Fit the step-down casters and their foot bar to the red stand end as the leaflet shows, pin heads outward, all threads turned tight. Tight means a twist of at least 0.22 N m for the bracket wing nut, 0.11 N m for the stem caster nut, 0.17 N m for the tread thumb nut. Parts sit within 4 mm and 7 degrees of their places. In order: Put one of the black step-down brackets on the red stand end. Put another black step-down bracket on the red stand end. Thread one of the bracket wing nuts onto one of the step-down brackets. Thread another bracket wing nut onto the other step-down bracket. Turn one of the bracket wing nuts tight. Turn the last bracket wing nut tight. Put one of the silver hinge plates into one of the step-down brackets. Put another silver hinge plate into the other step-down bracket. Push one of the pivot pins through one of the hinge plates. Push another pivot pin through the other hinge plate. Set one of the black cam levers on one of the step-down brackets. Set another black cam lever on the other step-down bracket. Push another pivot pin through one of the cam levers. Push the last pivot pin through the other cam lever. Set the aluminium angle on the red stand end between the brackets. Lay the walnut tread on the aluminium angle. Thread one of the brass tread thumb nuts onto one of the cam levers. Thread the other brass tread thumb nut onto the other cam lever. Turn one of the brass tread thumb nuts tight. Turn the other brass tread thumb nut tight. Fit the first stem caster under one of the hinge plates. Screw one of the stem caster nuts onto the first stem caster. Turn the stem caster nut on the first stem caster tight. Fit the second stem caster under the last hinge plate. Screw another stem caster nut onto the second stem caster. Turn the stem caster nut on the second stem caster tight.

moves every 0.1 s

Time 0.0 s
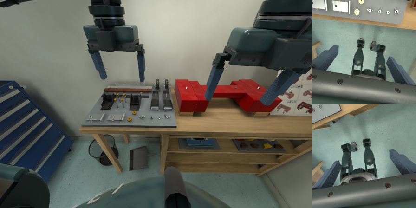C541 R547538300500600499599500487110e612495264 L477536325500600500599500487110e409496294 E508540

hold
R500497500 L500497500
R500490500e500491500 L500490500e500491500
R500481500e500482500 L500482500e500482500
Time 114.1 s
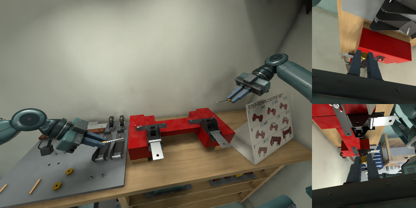C531 R588558357431571484532510406014e621541294 L450586322568570521470500595014e374551245 E485531

R542495476512497505500
R541509477512497504500
R538519478512497504500
R535529480512498505500
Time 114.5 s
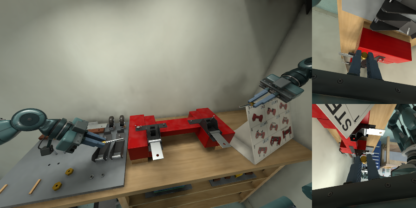C531 R605560348427568493535529411014e628542281 L450586322568571521470500595014e374551245 E485531

R531535483512498505500
R527539486512497504500
R523542488512497504500
R520544490512498504500
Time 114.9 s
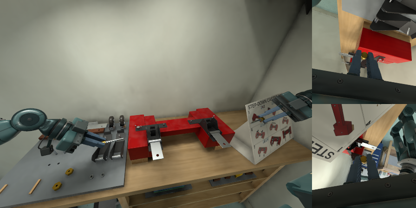C531 R616576341422562501535546419014e631543271 L450586322568571521470500595014e374551245 E485531

R517545491511498504500
R513540493508498502500
R508532496504499501500
R503520501
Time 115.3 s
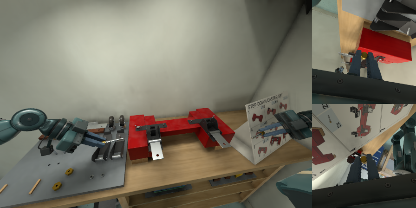C531 R622592338419558507535557425014e632544270 L450586322568571521470500595014e373551245 E485531

R499510506501500500500
R496503509
R495500511
R495499512500501500500
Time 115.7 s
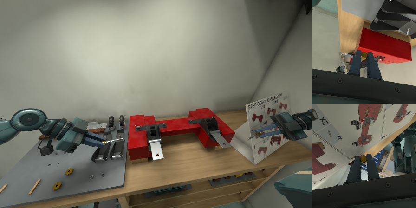C531 R621595341419558507535557426014e631544273 L450586322568571521470500595014e374551245 E485531

R494500514500502500500
R494500515500504500500
R493500516500505500500
R493500516500505500500
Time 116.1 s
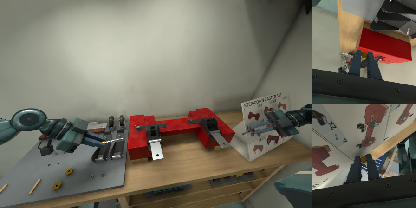C531 R619595347419558511531557424014e630545276 L450586322568571521470500595014e373551245 E485531

R493500517500504500500
R494500516500504501500
R494500516500505501500
R494500515500505500500
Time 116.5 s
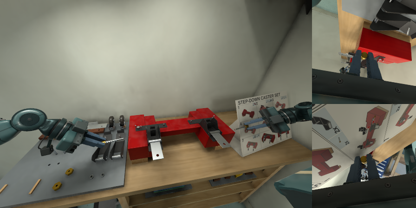C531 R616595354420558516526558422014e629546279 L450586322568571521470500595014e374551245 E485531

R495500513500504500500
R497500508
hold
hold
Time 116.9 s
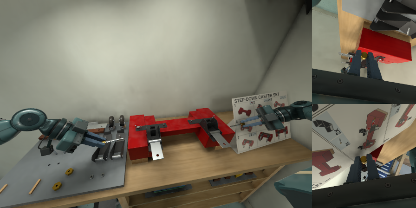C531 R614595357421558519523558422014e628546280 L450586322568571521470500595014e373551245 E485531

hold
R499500505500501500500
R497499511500503500500
R495499514500503500500
R496500515500504500500
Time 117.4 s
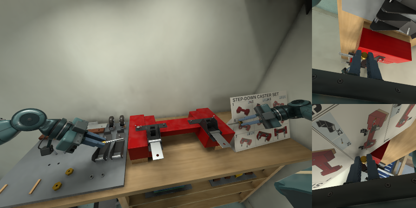C531 R613595361421558521521558421014e628547282 L450586322568571521470500595014e374551245 E485531

R496501515500504500500
R496501514500504500500
R496500513500503500500
R496500513500503500500
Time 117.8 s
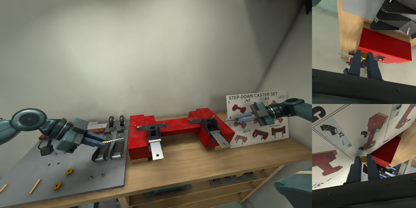C531 R611595366422558525517557420014e626547285 L450586322568571521470500595014e374551245 E485531

R496500512500503500500
R497500510500503500500
R498500506
R500500501
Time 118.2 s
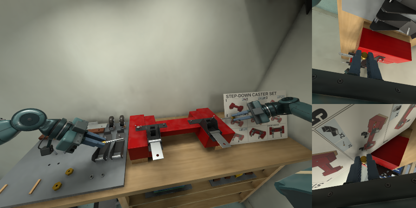C531 R610595370423558528514557419014e625548287 L450586322568571521470500595014e374551245 E485531

R501500493
R502500487
R503499485
R502499487
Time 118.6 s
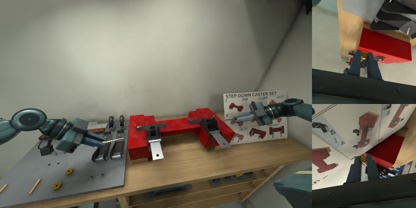C531 R611595366423558528514558419014e627547282 L450586322568571521470500595014e373551245 E485531

R501500492
hold
hold
hold
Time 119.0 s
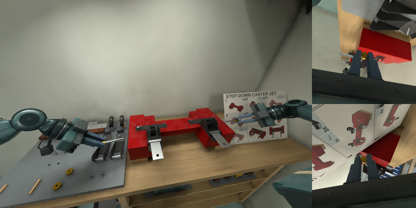C531 R611595364423558528514558419014e628546280 L450586322568571521470500595014e374551245 E485531

R497501495494500499500 L508503502500501500500
R493502489486500498500 L517506503500502500500
R489502483477499496500 L528511505500504500500
R487503479471498495500 L534513507500506500500
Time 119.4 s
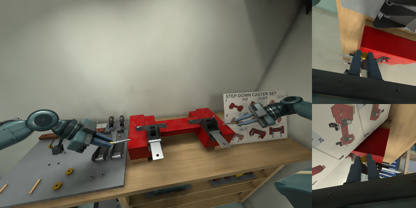C531 R608596359426566513517537408014e628546281 L458589323568571518474500597014e376553250 E485531

R487502480470499495500 L535513507500506500500
R490502482473499496500 L530511506500505500500
R492501486481499497500 L522508504
R493500489488499498500 L515505503500502499500
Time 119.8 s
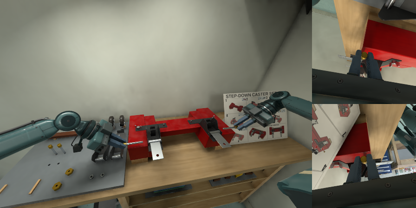C531 R604596352430571489519503402014e626547286 L470594326569571514480500598014e381556260 E485531

R496500494494500499500 L508502502
L503500500500500500500
R500500500 L500500500
hold
R499500500
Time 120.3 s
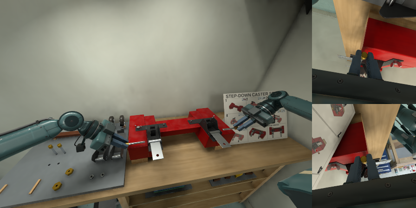C531 R603596351431571486519500402014e626547286 L471594326570571514481500598014e383556262 E485531

R497503499 L502503502
R494507499 L504505504
R492508498 L507506504
R491506498 L507505504
